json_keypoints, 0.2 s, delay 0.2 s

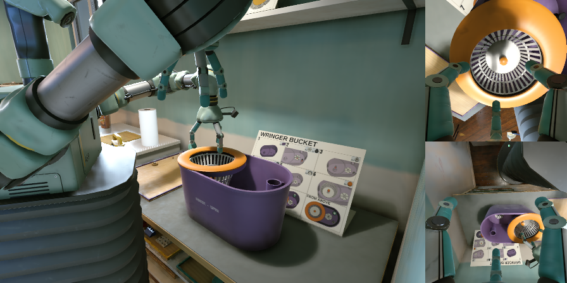R 361 -129 1280, 0 0 -100, 0 100 0, 142, tips 0 -82 147, 71 41 147, -71 41 147. L 467 187 1063, 2 1 -100, 28 -96 -1, 107, tips 0 65 147, 52 -30 147, -52 -30 147. Base. Camera 269 -629 1332, 23 93 -29, 97 -25 -1
{"right": {"points": [361.8, -129.3, 1399.6, 361.1, -210.1, 1279.5, 361.6, -48.0, 1279.8], "thumb": [0.0, -81.8, 146.7], "index": [70.8, 40.7, 146.7], "middle": [-70.7, 40.7, 146.7]}, "left": {"points": [465.3, 185.6, 1182.7, 484.9, 126.1, 1062.2, 449.3, 248.0, 1063.2], "thumb": [0.0, 65.0, 146.9], "index": [51.8, -29.8, 147.0], "middle": [-51.9, -29.7, 147.1]}, "base": [0.0, 0.0, 0.000]}

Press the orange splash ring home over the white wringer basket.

{"right": {"points": [361.1, -127.9, 1400.0, 360.4, -208.7, 1279.9, 360.8, -46.6, 1280.2]}, "left": {"points": [462.8, 302.1, 1193.4, 486.2, 243.8, 1071.7, 449.4, 370.5, 1075.5], "thumb": [0.0, 63.2, 146.8], "index": [55.3, -31.8, 146.2], "middle": [-55.6, -31.7, 146.2]}, "base": [0.2, -0.1, 0.000]}
